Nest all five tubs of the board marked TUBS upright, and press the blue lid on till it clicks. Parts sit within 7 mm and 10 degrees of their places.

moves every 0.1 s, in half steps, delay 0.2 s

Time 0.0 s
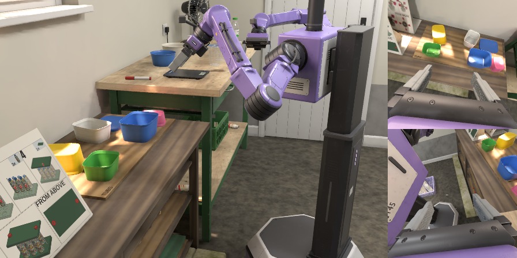C520 R564590705478564426404502530094e650552785 L481578608435575510519504598094e549593550

hold
B497500504
B491500514
B482500529
L504498493 B473499544
R504498493 B466498557
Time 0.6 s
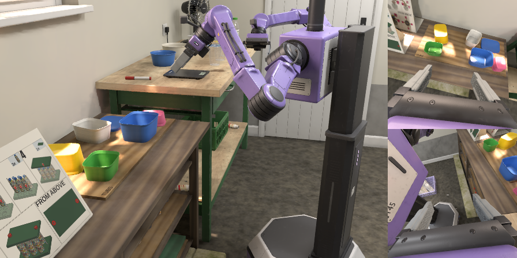C520 R564591703480563425404502527094e650552785 L483578604435576508517504599094e552593548

L507498493 B460498565
B456497570
L503498500 B453497574
B453497575
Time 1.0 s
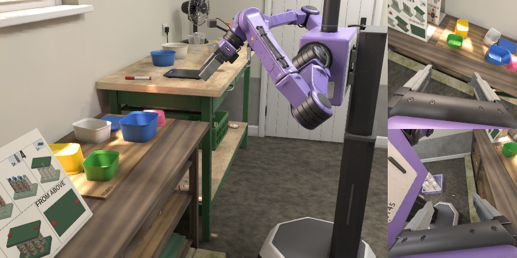C520 R571591683493564423401502510094e641552780 L508578572434575497500504600094e582593531

B455497571
B458497567
B464498557
B471498545
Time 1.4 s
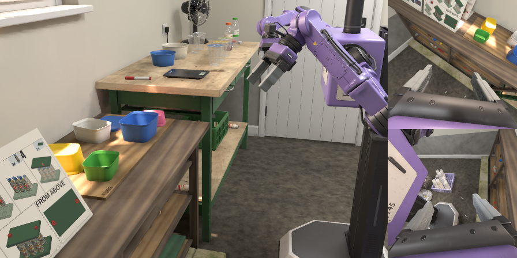C520 R583590661510564424401502488094e630552771 L547578538436575483478503597094e627593515

L496500504 B479499532
L494500506 B488499518
B498500508
L493502504 B507500510
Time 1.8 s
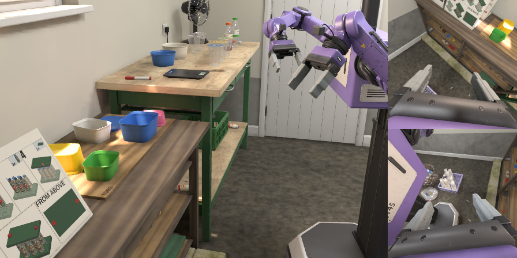C520 R593590650519564425403501476094e625552764 L572578524439575475466503594094e659593510

R494502503 B516500521
B526500534
R497500497 L497502497 B534501546
B541502556
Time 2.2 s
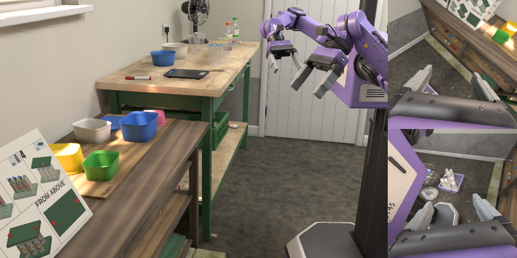C520 R588590648522564426404501472094e619552762 L572578521440575472462504592094e661593510

L497502497 B548503564
L500502497 B554503569
B558504575
B560504579
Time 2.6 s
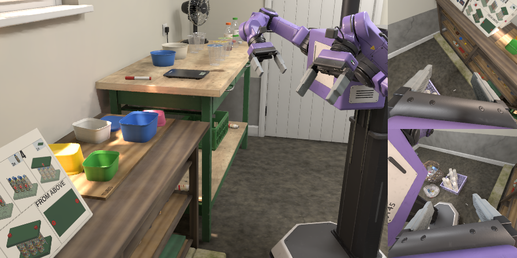C520 R570590633534564431410501457094e583552753 L575578505446575463447504585094e664593510

B562505581
L503500497 B562505580
B560505578
B557504573
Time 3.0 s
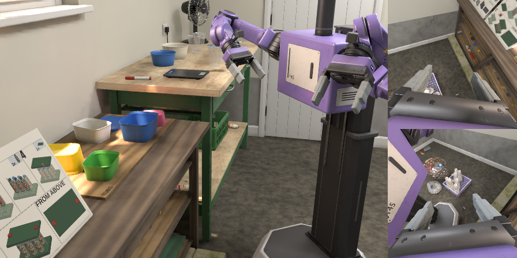C520 R548590609550564441423502437094e535552729 L583578485456575451429504570094e669593510

B553504567
B548503560
B542502552
L501498501 B534502542
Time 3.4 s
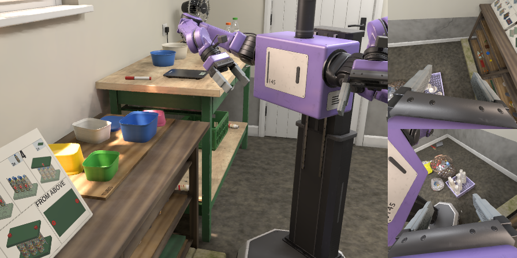C520 R533590582561564453438502422094e494552695 L594578469467575443416504553094e673593512

L500498503 B525501533
B516501520
R503498506 L501498504 B507501508
B501501499
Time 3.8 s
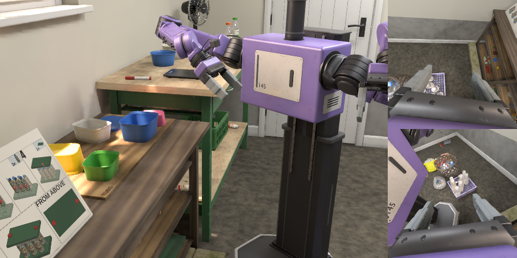C520 R528591566566564460447502415094e473552671 L601578461474576440410504543094e675593513

L500498503 B499501490
B500501482
B500501474
L496500498 B500501466
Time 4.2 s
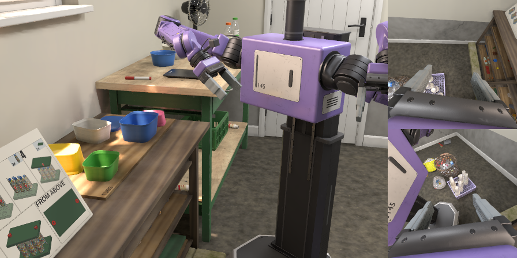C520 R527590567566564459446502416094e472552670 L599578461473575440410504544094e673593512

R499500501 B500501458
L497498503 B500501451
B500501445
R499500501 B500501439
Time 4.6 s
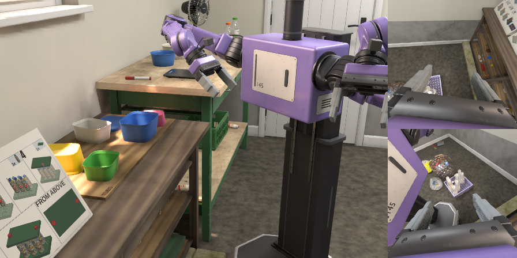C520 R522590574561564453438502422094e478552681 L582578460467575443416504554094e663593504

B500501434
B500501429
B501501424
B501501421
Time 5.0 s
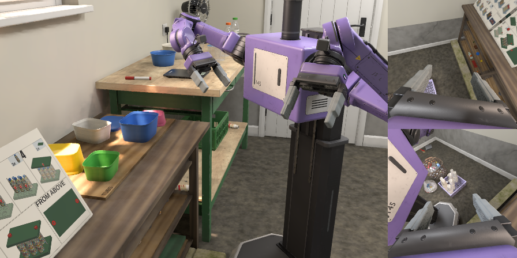C520 R516590587551564442424502435094e492552700 L554578465457575450427504568094e643593493

L499500501 B500501418
B500501416
B501501415
R501500501 B501501415
